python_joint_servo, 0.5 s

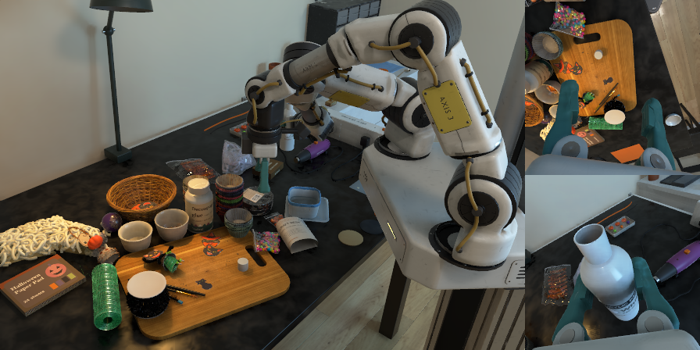R joints -14 65 -50 140 27 -48 -133, 283 -518 975, 29 -89 -35, -95 -31 0, 40. L joints -34 24 3 102 -2 54 38, 397 -70 1057, 0 0 -100, 0 100 0, 72. Torso joints 724. Camera 485 818 1598, -8 -85 -52, -100 8 4
right.servo_j([-0.244, 1.131, -0.871, 2.440, 0.479, -0.831, -2.313])
right.gripper.move(0.040)
left.servo_j([-0.585, 0.423, 0.060, 1.772, -0.032, 0.949, 0.658])
left.gripper.move(0.072)
torso.move(0.724)

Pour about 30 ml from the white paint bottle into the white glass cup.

right.servo_j([-0.433, 0.932, -0.970, 2.476, 0.604, -0.676, -2.532])
right.gripper.move(0.030)
left.servo_j([-0.585, 0.421, 0.060, 1.772, -0.031, 0.951, 0.658])
torso.move(0.723)
